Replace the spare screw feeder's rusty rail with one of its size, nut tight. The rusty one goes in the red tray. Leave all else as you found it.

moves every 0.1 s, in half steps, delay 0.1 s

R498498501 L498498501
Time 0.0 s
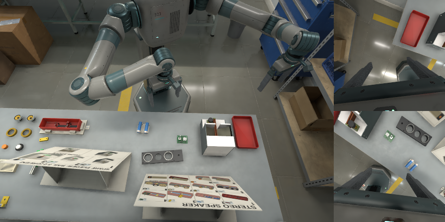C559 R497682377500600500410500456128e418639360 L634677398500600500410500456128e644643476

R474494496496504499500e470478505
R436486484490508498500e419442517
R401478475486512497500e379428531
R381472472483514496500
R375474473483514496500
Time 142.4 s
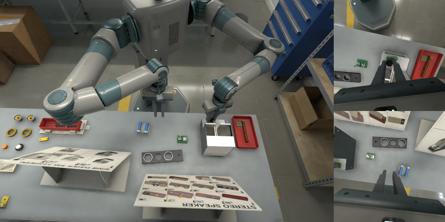C559 R490686357500599483400500502024e416619328 L557702360500600501595500532025e618638418

hold
L500500500498510500500
L500500500498534500500
L500500500498558501500
L500500500498574501500
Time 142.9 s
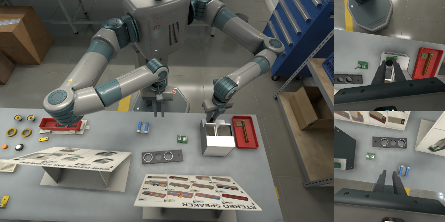C559 R490686357500599483400500502024e416619328 L557702360500600501598500522025e618638418

L500500500498580501500
L500500500498582500500
L500500500500572500500
L500500500500546500500
L500500500500522502500
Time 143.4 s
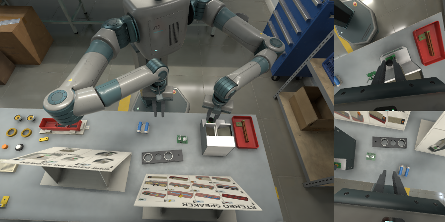C559 R490686357500599483400500502024e416619328 L557702360500600500595500469025e619637418

hold
hold
hold
L500498502500500500515
L500498502500500500514
hold
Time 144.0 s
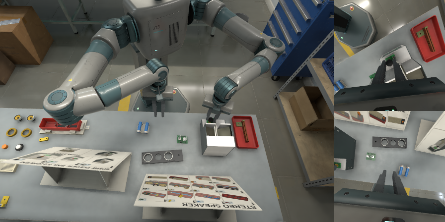C559 R490686357500599483400500502024e416619328 L557702360500600500593500463027e619637418

hold
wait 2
L501498502
hold
hold
L501500502500480500500
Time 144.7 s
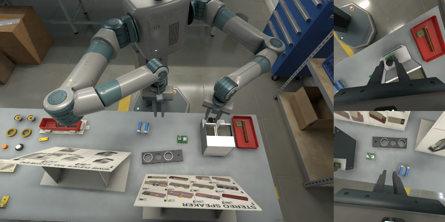C559 R490686357500599483400500502024e416619328 L557702360500600501593500463039e619637418

L501498502500442500500
L501498502500404500500
L500498502500380500500
L500500502500370500500
L500500502500368500500
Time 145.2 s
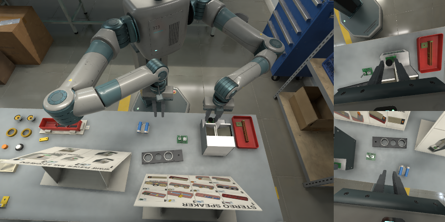C559 R490686357500599483400500502024e416619328 L558702360499600501600501504039e619639419

L500498502500368498500
L500498502500368498500
L500498502500368500500
L500498502500368500500
L501498502500368500500
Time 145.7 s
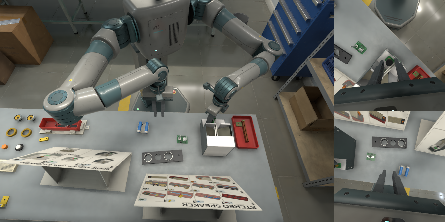C559 R490686357500599483400500502024e416619328 L557702360499600500556500583039e618642419

L501498502500368500500
L500500502500368500500
L500498502500366500500
L500498502502366500500
L500498502502368500500
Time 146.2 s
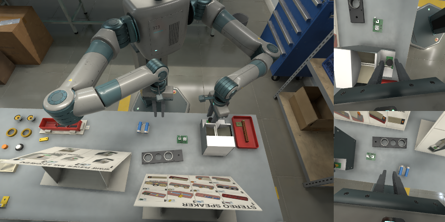C559 R490686357500599483400500502024e416619328 L557702359499600500467500594039e618646419

L500498502500368500500
L499500504500394498500
L499498504500434500500
hold
L501498502500492500500
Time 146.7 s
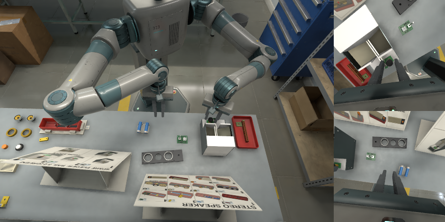C559 R490686357500599483400500502024e416619328 L557702359500600500408500540039e616649419

hold
hold
L500498502500500500497
hold
L500498502500500500497
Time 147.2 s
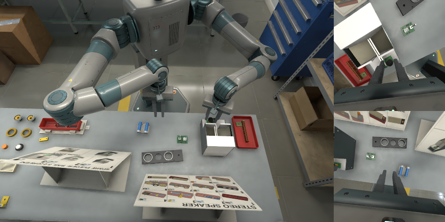C559 R490686357500599483400500502024e416619328 L557702359500600500407500537036e616650419

hold
L500498502500500500497
hold
L501498502500500500497
hold
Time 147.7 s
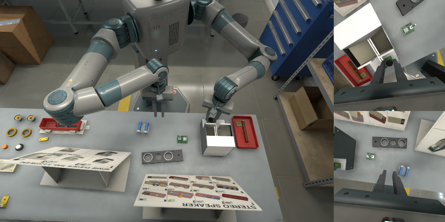C559 R490686357500599483400500502024e416619328 L557702359500600500407500537027e616650419

L501498504500500500497
hold
L501498502500500500497
hold
L501498502500500500497
L500498502500500500497
L500498502500500500497
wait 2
L501498504500508500500
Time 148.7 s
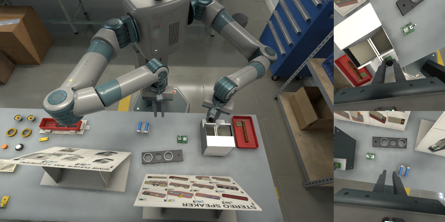C559 R490686357500599483400500502024e416619328 L557702359500600500407500537025e616650419

L501498504500536500500
L501500504500568500500
L499500504500592500500
L499500504500604500500
L499498504500606502500
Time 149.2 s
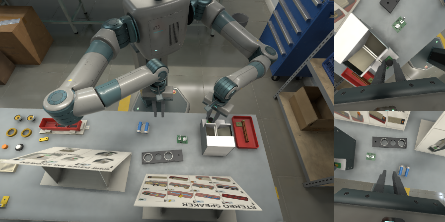C559 R490686357500599483400500502024e416619328 L557702359500600500426500568025e617648419

L499498504500606502500
L501498504500606502500
L501498504498606500500
L501498502498606500500
L501498502500606500500
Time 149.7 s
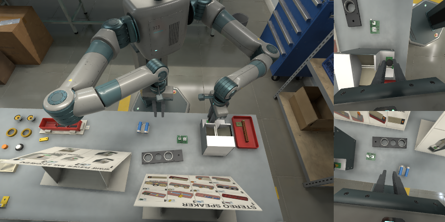C559 R490686357500599483400500502024e416619328 L557702360499600500492500600025e617646419

L501498502500606500500
L501498502500606500500
L501498502498606500500
L501498502498606500500
L501498502498606500500
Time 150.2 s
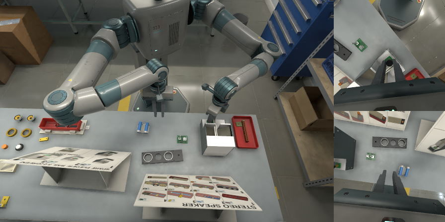C559 R490686357500599483400500502024e416619328 L557702360500600501562500578025e618644419

L501498502500606500500
L501498502500604500500
L501498502500604502500
L501498502500606502500
L501498502500606502500
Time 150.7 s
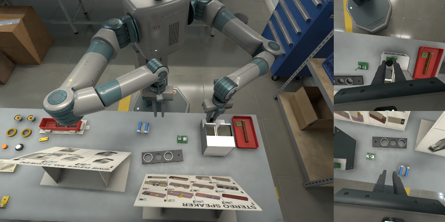C559 R490686357500599483400500502024e416619328 L557702360500600501599500516025e618642419

L501498502500598500500
L501498502498570500500
hold
hold
hold
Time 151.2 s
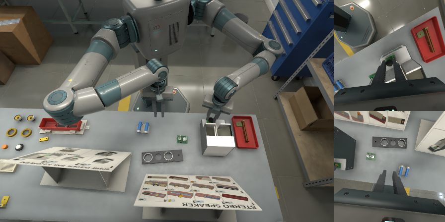C559 R490686357500599483400500502024e416619328 L558702360500600500593500464025e618640419

L501498502500500500500
hold
L501498502500500500514
hold
hold
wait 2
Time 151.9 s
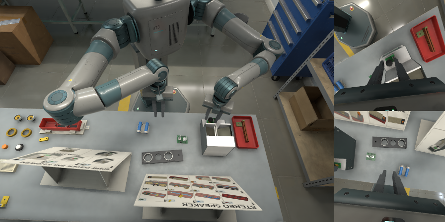C559 R490686357500599483400500502024e416619328 L558702360500600500593500463039e618640419

L500498502500490500500
L498498501500454500500
L498498501500414500500
L500498502500384500500
L500500502500372500500
L501498502500370500500
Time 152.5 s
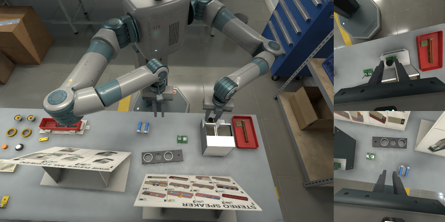C559 R490686357500599483400500502024e416619328 L557702360500600501600500499039e618642419

L500498502500368500500
L500498502500368498500
L500500502500368498500
L501498502500368498500
L501498502500368500500
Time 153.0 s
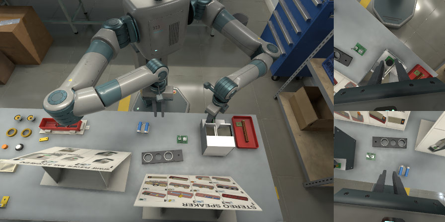C559 R490686357500599483400500502024e416619328 L557702360500600501561500580039e617645419

L500498502500368500500
L499498504500368500500
L499498504500368500500
L500498502500368500500
L500500502500368500500
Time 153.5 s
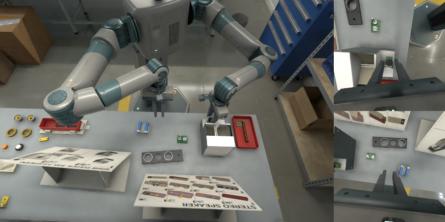C559 R490686357500599483400500502024e416619328 L557702360499600500472500596039e617650419

L500500502500366500500
L500498502500382500500
L501498502502420500500
hold
L501498502
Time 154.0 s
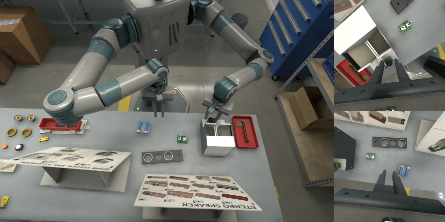C559 R490686357500599483400500502024e416619328 L557702360499600500409499542039e615654419

hold
hold
L501498502500500500497
hold
L501498502498500500497
